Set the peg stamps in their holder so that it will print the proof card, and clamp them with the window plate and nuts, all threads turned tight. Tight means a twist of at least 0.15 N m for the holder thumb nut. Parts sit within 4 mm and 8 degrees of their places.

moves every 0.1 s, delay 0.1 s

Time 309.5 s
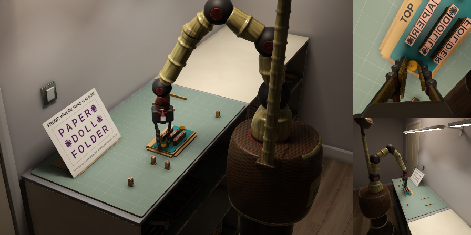C530 R487810734500600500600500509023e542653722

R500499501501563500500
R501499502501557501500
R501499501501546501500
R501499501501531500500
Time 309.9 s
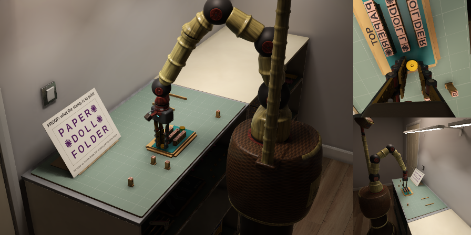C530 R487810734500600500565499424024e542653722

R500499501500514500500
R500499501500504500500
hold
hold
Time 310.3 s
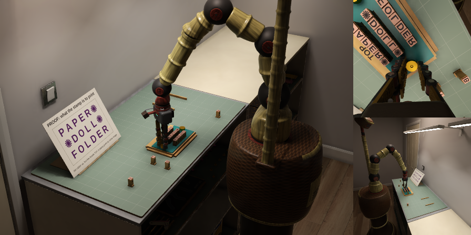C530 R487810734501600500542499409023e542653722

R500498501501522501500
R500498501501540501500
R500498501500533501500
R501499501500514500500
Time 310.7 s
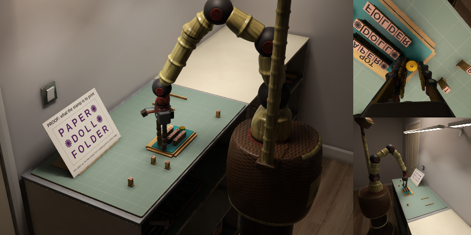C530 R487810734500600500516500401024e542653722

hold
hold
hold
R502498501500500501510
R502498501500500501506
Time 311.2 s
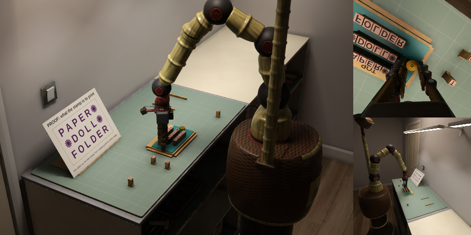C530 R486810734500600500504500400023e542653722

hold
hold
hold
hold
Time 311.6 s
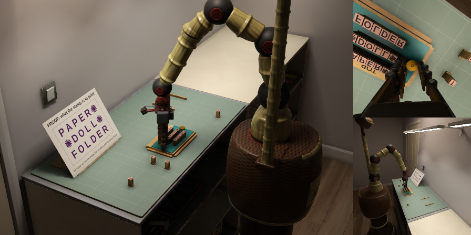C530 R487810734500600500504500400028e543653722

R501495500
R501488500
R501482500
R501480500
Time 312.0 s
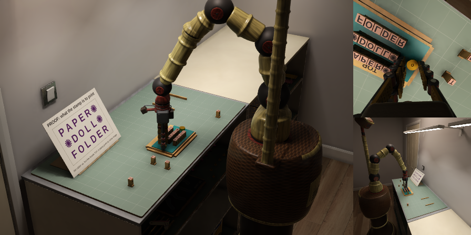C530 R487808734500600500504500400029e544652721

R502485500500500499500
R501491501
hold
hold
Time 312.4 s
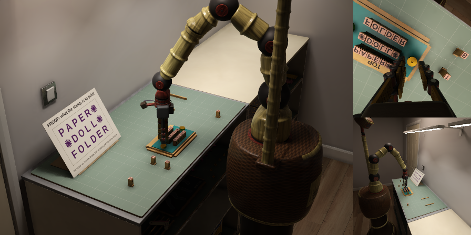C530 R487802734500600500504500400029e547649721

hold
R504493499500499500540
R507485497500497500540
R513470493500493501540
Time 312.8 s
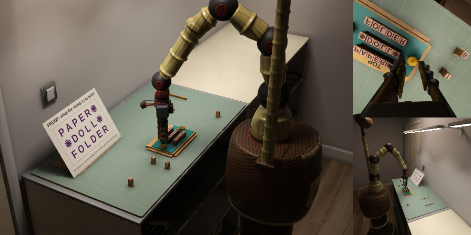C530 R487802734501600500504500400029e547649720

R519457490500490501540
R522449488500489500540
R521450489499489499540
R515462492499491499540
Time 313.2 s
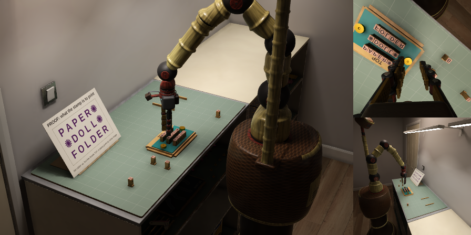C530 R493787730499600500516500401038e562640716

R509477496499494499540
R504491498500497499540
R502497500500499499540
R502498500500500499540
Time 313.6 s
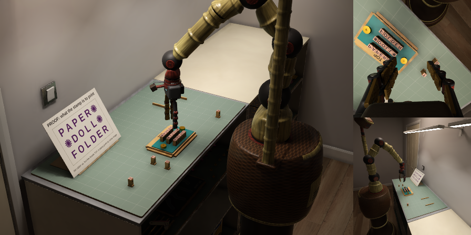C530 R497776728500600500525500403073e572636714

R502498500500501500540
R502498500500500500540
R502498500500500500533
R502498501
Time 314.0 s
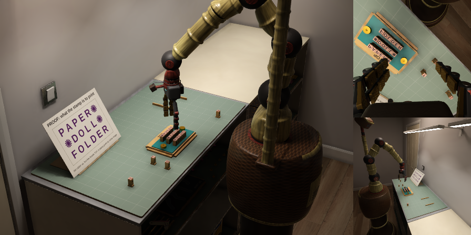C530 R497776728500600500525500403108e572636713

hold
hold
hold
hold
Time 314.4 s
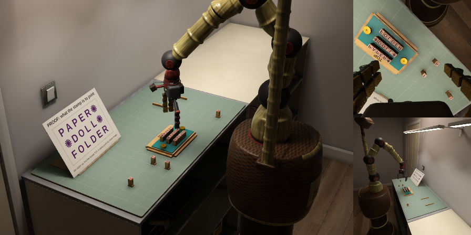C530 R497776728500600500525500403132e572636714

hold
hold
hold
hold
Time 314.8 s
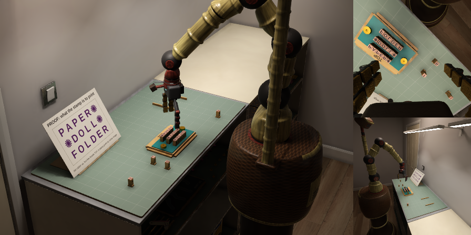C530 R497776728500600500525500403132e572636714

hold
hold
hold
hold
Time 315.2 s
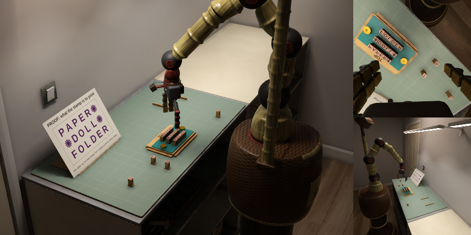C530 R497776728500600500525500403132e572636714

done
